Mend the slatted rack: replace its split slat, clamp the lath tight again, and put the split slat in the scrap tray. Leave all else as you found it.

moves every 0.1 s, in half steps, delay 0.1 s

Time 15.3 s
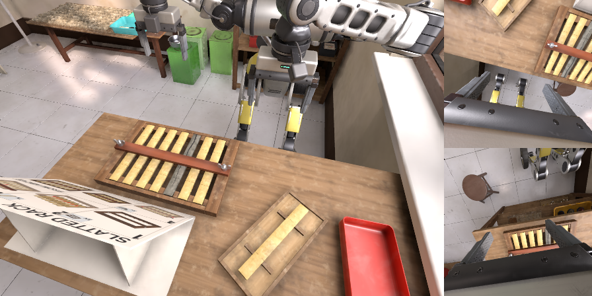C551 R457588411500600500597500474110e437546479 L531590352500600500403500526110e598555369

hold
B504500494
B514500480
B528499463
R498502499 L497502497 B538498449
L496502499 B543498441
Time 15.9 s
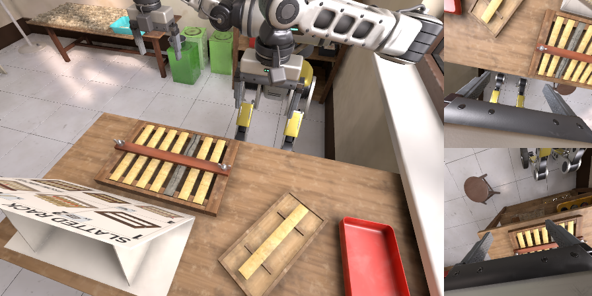C551 R453588411500600500595500469110e437546480 L523589349500600500405500531110e591555361

B543498442
B537498450
B526499464
B513500482
R502498501 L504498501
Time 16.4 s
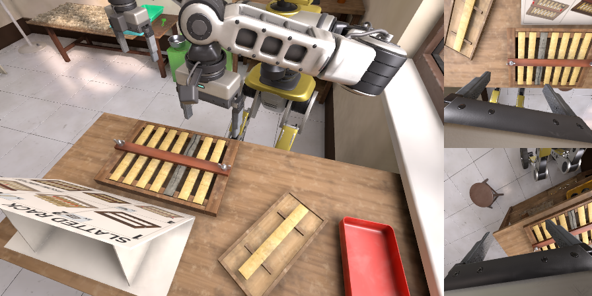C551 R436588414500600500587500450110e435546485 L492590338500600500413500550110e562555338

hold
hold
hold
hold
R499504496500508500460 L502502501500500500460
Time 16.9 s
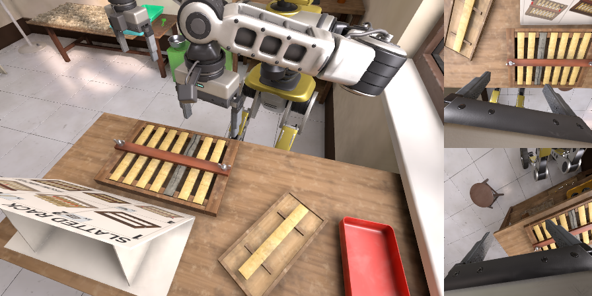C551 R436588414500600500587500450110e435546485 L492590338500600500413500550110e561555337

R497506490500514500460 L502506501500498500460e506494500
R496508488500518500460 L501508498500498500464
R496508488500520500486 L503508499500498500500e506492500
R497510486500522500500 L502510501500496500500
R497510484500524500500 L501510498
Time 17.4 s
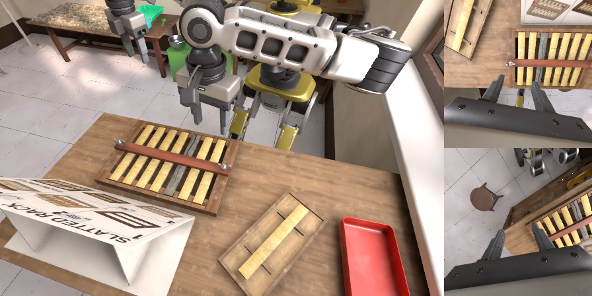C551 R435590411500600500578500437056e435544483 L493592338500600500413500548056e563554337

R495510483500526500500 L503510499500498500500
R493510483500526500500 L502510501500498500500
R494510481498526499500 L502512501500496500500
R494512481500528500500 L503512499500496500500
R495514479500530500500 L503512499500496500500
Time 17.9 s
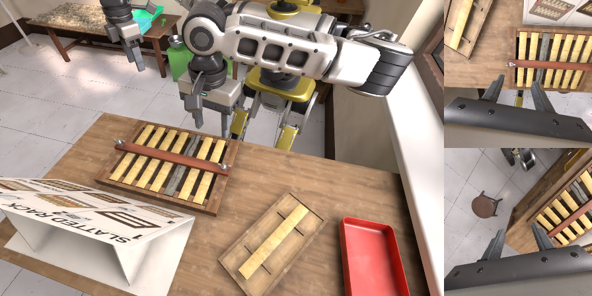C551 R434593406500600500560500420056e436540479 L493595338500600500411500546056e563555336

R493514478499532502500 L503512499500496500500
R492514480500532500500 L503514499500496500500
R492514480500532500500 L504514499500496500500
R493514478500534500500 L504514499500496500500
R493514478498534499500 L504514499500496500500
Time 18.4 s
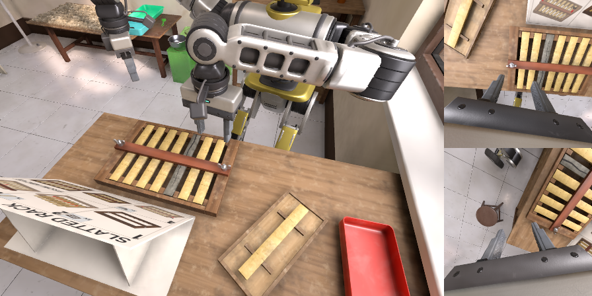C551 R432597400500600501533501405056e437535472 L494598338500600500409500542056e565557335

R493514478498534499500 L503514499500496500500
R494516476500536500500 L503514499500496500500
R494516476499536502500 L503514499500496500500
R494514476499536502500 L503516499500496500500
R492514476500536500500 L503516499500496500500
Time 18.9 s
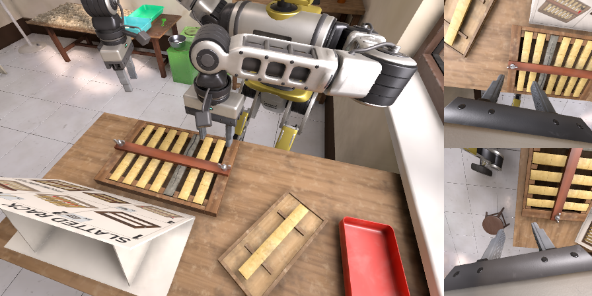C551 R430601395500600500502500400056e438532465 L495602338500600500408500539056e566558334

R492516476500538500500e496500471 L503514499500496500500
R492518476500538500500e490510475 L503514499500496500500
R492518476498538499500 L504516499500496500500
R494516476500536500500e491512478 L504516499500496500500
R494514476500536500500e489514479 L504514499500494500500
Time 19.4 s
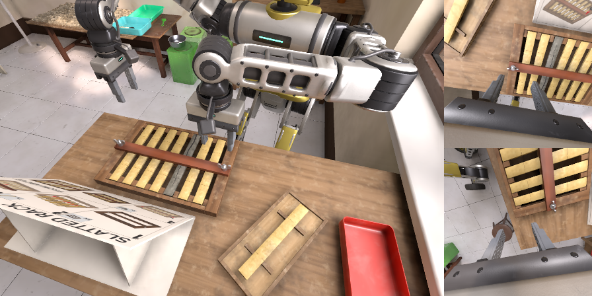C551 R428606387500600500463500407056e437532457 L496607337500600500406500535056e567561333

R494516476500538500500e489516479 L503514499
R492514476499538502500 L503516499500496500500
R494514476500536500500e494512476 L504516501500496500500
R494514475498536499500e489518479 L504516501500496500500
R492516476498536499500 L503516499500496500500
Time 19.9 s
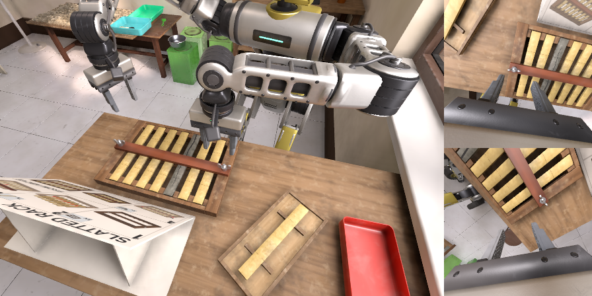C551 R426609381500600501436500423056e434536450 L497610337500600500405500531056e568562332

R492516476499536502500e496514477 L503514499502496501500
R494516476499536502500e493518478 L504514499502496501500
R494516476500534500500 L504514501500496500500
R494516476500534500500 L502514501500494500500
R493516478500534500500e498514476 L503514499
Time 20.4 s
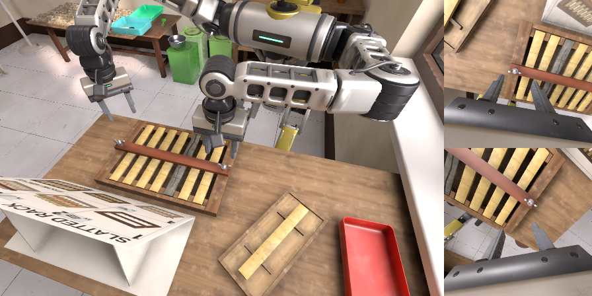C551 R424614375500600500413500450056e433539444 L497614337500600500404500528056e569564331

R493514478500532500500e492520482 L504512499500496500500
R494512481500530500500 L504512499
R494512481500530500500 L503512499500496500500
R494512481500528500500 L503512499
R493512483500528500500 L503512499500496500500
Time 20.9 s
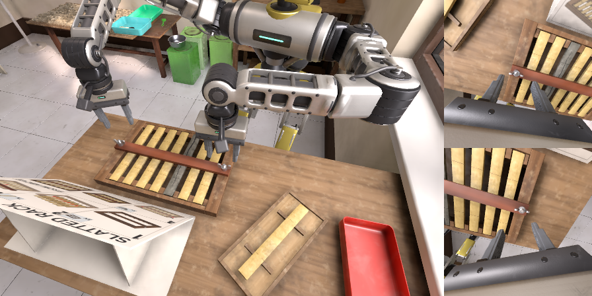C551 R423618368500600501402500482056e433542437 L498618337500600500403500523056e570566330

R495512483499526502500 L503512499
R495510483497524501500e498514489 L502510501500498500500
R495510485498524499500e493522491 L502508501500498500500
R494510487500524500500 L502508501500496500500
R497508486500520500500 L503510499
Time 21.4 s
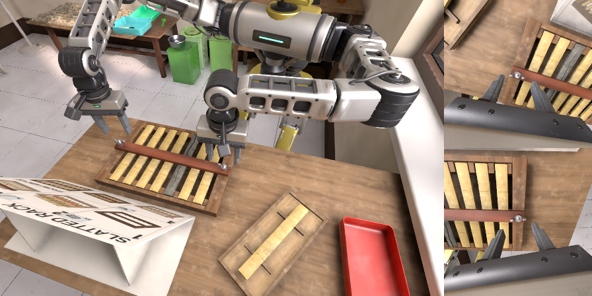C551 R421621364500600500400500506056e433545432 L499621337500600500402500521056e571568330

R497506486500518500500 L503508499500498500500
R496506488500516500500 L503506499
R498504493500510500500 L502504501
L500502500
hold
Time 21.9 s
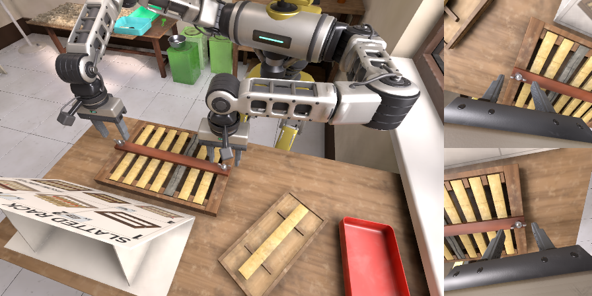C551 R420622361500600500402500520056e434546429 L500623337500600500402500519056e572569330

hold
R500506500 L500504500
R499510502 L500508500
R499514502 L500512500
R500516500 L499514502
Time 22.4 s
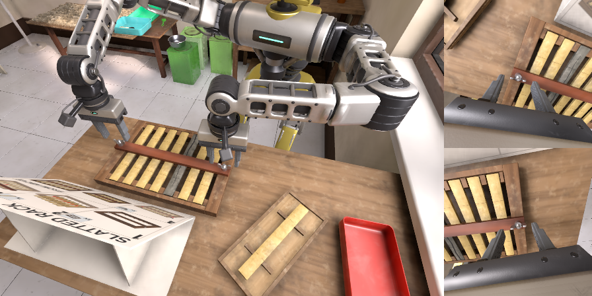C551 R420624361500600500402500520056e434547428 L500624337500600500402500519056e571569330

R500516500 L497516501
R500516500 L498516499
R499516502 L498516499
R499516502 L500516500
R500514500 L500514500
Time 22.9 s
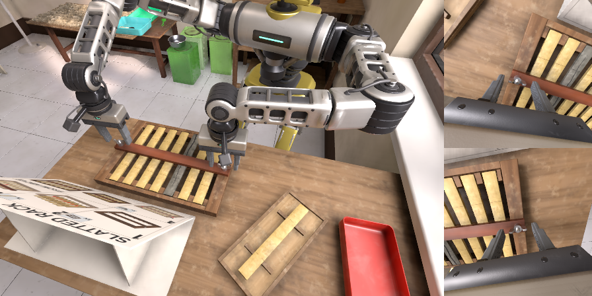C551 R420628361500600500402500520056e433548428 L499628337500600500402500519056e571571330

R500512500 L500510500
hold
L498502499498500499500
hold
hold
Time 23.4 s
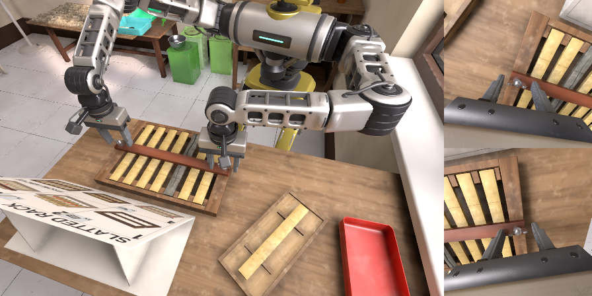C551 R420630361500600500402500520056e433549427 L499630337500600500402500519056e571572330

R501500498499498502460 L503498497502500501460
R501502498499498502460 L504500495502500501460
R500502500500500500460 L501500496500500500460
R500500500500500500490 L501500498500500500490
R500500500500500500490 L501500498500500500490
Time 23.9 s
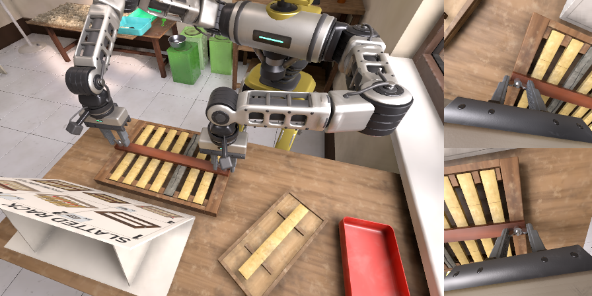C551 R420630361499600500402499519036e433549427 L499630336500600500402500519036e571572329

R500500500500500500490 L501500498500500500490
hold
hold
R500500500500496500500 L501500498500496500500
R500500500500492500500 L501502498500492500500
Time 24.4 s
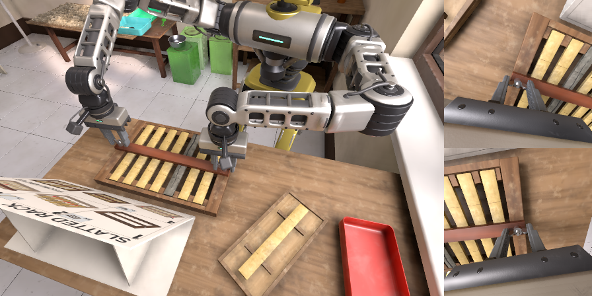C551 R420630361499600500402499519036e433549427 L499630336500600500402500519036e571572329

R498500499500490500500 L501502498500488500500
R498500499500488500500 L500502500500486500500
R498500499500486500500 L500502500500486500500
R498500499500484500500e494508504 L498502499500486500500
R498500499500486500500 L499502497500484500500
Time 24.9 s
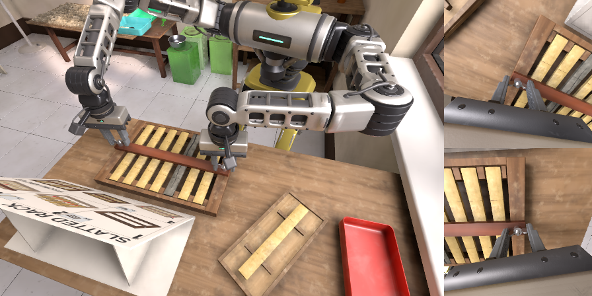C551 R420630361499600500400499508036e433549427 L499630336500600500400500508036e571572329

R498500499500488500500 L499502497500486500500
R500500500500492500500 L501502498500492500500
hold
hold
hold
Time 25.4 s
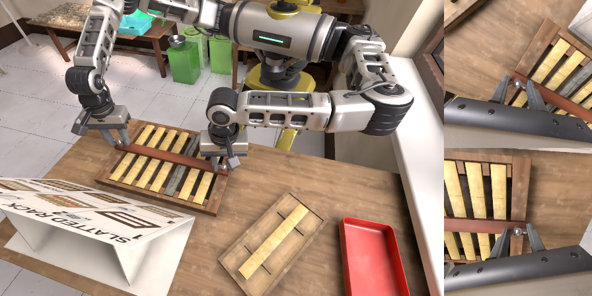C551 R420630361499600500400499501036e432550428 L499630336500600500400500501036e571572329

hold
R498500499500472500500 L500502500500472500500e499492502
R500500500500442500500 L500502500500442500500
R500500500500422500500 L500502500500422500500
R500500500502410501500 L500502500500410500500
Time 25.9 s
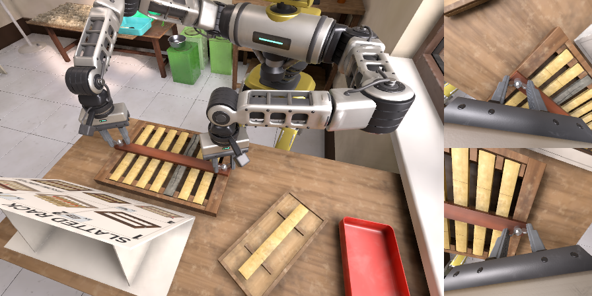C551 R420630361500600500404499472036e432552429 L500630336500600500404500472036e571571330

R500500500502406501500 L502502501500404500500
R500500500500404500500 L502502501500404500500
R500500500500404500500 L502502501500404500500
R500500500500404500500 L502502501501404498500
R499500502500404500500 L500500500501404498500
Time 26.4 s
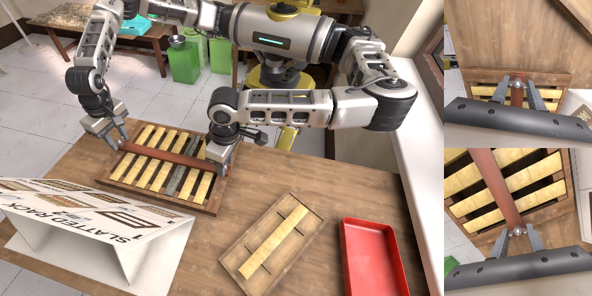C551 R420630361499600500454499411036e430555430 L500630337499600500454500411036e572570330

R499500502502404501500e490514505 L499500502500404500500
R499500502502404501500 L499500502500404500500
R499500502502406501500 L499500502500406500500
R499500502502418501500 L499502502500418500500
R499500502502432501500 L499502502500432500500
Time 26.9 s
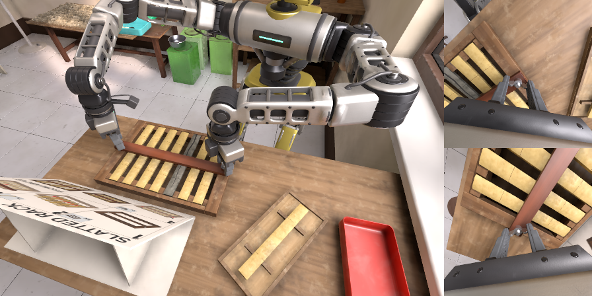C551 R420630361499600499549500413036e428557431 L500630337500600500549500413036e571568330

R499500502502448501500 L499502502500448500500
R499500502502464501500 L500502500500464500500
R499500502502482501500 L500502500500482500500
hold
hold
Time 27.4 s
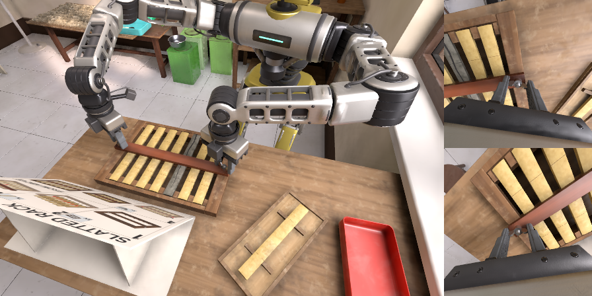C551 R420630361500600499577500436036e428558431 L500630337500600500577500436036e571567330

R499500502502500501515 L500502500500500500514
R499500502502500501514
hold
hold
R500500500500506500500 L500500500500506500500
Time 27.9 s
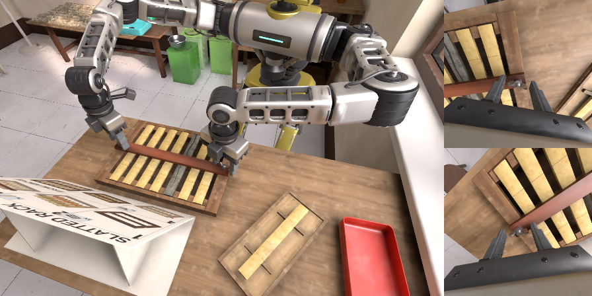C551 R420630362500600500577500436051e428558431 L500630337500600500577500436050e571567330

R500500500500536500500 L500500500500536500500
R501500498500568500500 L500500500500568500500
R501500498500590500500 L500500500500590500500
R501500498500604500500 L500500500500604500500
R500500500498608499500 L500500500500608500500
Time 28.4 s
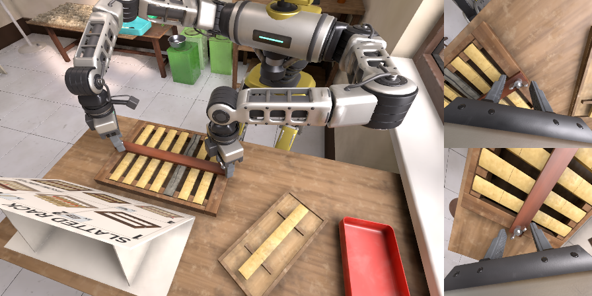C551 R420631361500600500531500405050e429556430 L500630337500600500531500405050e571568330

R500500500498608499500 L500500500500608500500e500500500
R500500500500610500500 L500500500500610500500
R500498500500610500500 L498498499500610500500
R500500500500610500500e506488496 L500500500500610500500
R500500500500608500500 L500500500500610500500
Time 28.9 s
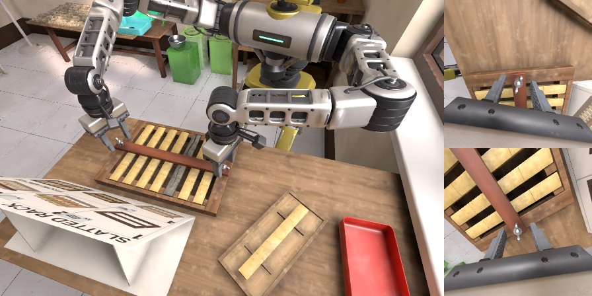C551 R420630361500600500434500425050e431552429 L499630337500600500434500425050e571570330

R500502500500608500500 L499500497500608500500
R501500498500610500500e508488495 L499500497500608500500
R500500500500610500500e502498501 L500502500500610500500
R499500502500608500500 L500502500500608500500
R500500500500598500500e507492498 L500500500500598500500
